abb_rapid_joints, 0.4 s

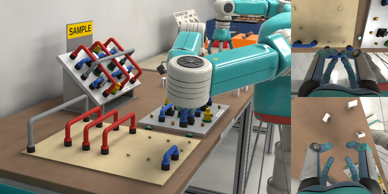R joints 56 92 -46 120 100 -91 -60, 371 -400 145, 0 0 -100, -23 97 0, 45, tips 0 -29 123, 29 0 123, 0 30 123, -30 0 123. L joints 49 72 -35 143 -87 102 34, 288 275 111, 0 -1 -100, 71 -70 0, 13, tips 0 12 122, 14 0 122, 0 -14 122, -14 0 123. Torso joints 433. Base. Camera -67 1396 477, 38 -88 -27, -91 -41 3
T_ROB_R: MoveAbsJ [56.3,92.2,-46.4,119.5,99.7,-90.7,-60.3], vmax, fine, tool0;
T_ROB_R: g_MoveTo 45.5;
T_ROB_R: Set_thumb [0.0,-29.1,123.0];
T_ROB_R: Set_index [29.4,0.0,123.0];
T_ROB_R: Set_middle [0.0,29.8,123.2];
T_ROB_R: Set_ring [-29.6,0.0,122.9];
T_ROB_L: MoveAbsJ [48.9,71.5,-35.5,142.9,-87.1,101.8,34.2], vmax, fine, tool0;
T_ROB_L: g_MoveTo 13.4;
T_ROB_L: Set_thumb [0.0,12.5,121.6];
T_ROB_L: Set_index [14.0,0.0,121.7];
T_ROB_L: Set_middle [0.0,-14.3,121.8];
T_ROB_L: Set_ring [-14.2,0.0,122.6];
Set_torso [433.0];
Set_base [0.0,0.0,0.0];

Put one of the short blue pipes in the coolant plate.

T_ROB_R: MoveAbsJ [56.4,92.3,-46.4,119.5,99.7,-90.7,-60.4], vmax, fine, tool0;
T_ROB_R: g_MoveTo 45.2;
T_ROB_R: Set_thumb [0.0,-28.3,123.0];
T_ROB_R: Set_index [28.6,0.0,122.9];
T_ROB_R: Set_middle [0.0,29.9,123.1];
T_ROB_R: Set_ring [-28.8,0.0,122.8];
T_ROB_L: MoveAbsJ [67.4,58.7,-51.8,135.4,-87.2,100.2,44.6], vmax, fine, tool0;
T_ROB_L: g_MoveTo 0.2;
T_ROB_L: Set_thumb [0.0,-6.6,109.5];
T_ROB_L: Set_index [-14.6,0.0,101.0];
T_ROB_L: Set_middle [0.0,13.7,101.3];
T_ROB_L: Set_ring [15.8,0.0,100.6];
